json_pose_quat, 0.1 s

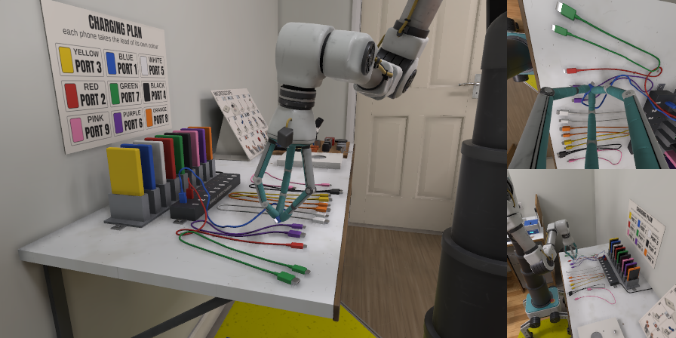R 349 -4 49, 16 -8 -98, 88 -44 18, 1, tips 0 -10 198, 3 4 199, -4 4 199. Base. Camera 214 562 286, 30 -92 -25, -95 -30 -2
{"arm": {"position": [0.349, -0.004, 0.049], "rotation": [0.076, 0.846, 0.526, 0.046], "gripper": 0.001, "thumb": [0.000, -0.010, 0.198], "index": [0.003, 0.004, 0.199], "middle": [-0.004, 0.004, 0.199]}, "base": [0.000, 0.000, 0.000]}

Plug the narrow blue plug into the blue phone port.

{"arm": {"position": [0.341, 0.002, 0.056], "rotation": [0.067, 0.787, 0.611, 0.051], "gripper": 0.024, "thumb": [0.000, 0.010, 0.190], "index": [-0.020, -0.011, 0.186], "middle": [0.019, -0.011, 0.186]}}
